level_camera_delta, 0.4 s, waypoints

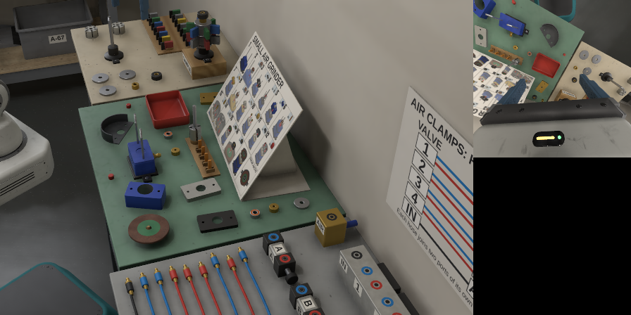R -285 765 1631, 0 100 0, -74 0 67, 110. Base. Camera 1128, 0 62 79, 100 -1 0

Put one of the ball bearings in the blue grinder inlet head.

R532572461482453509500 B501500500
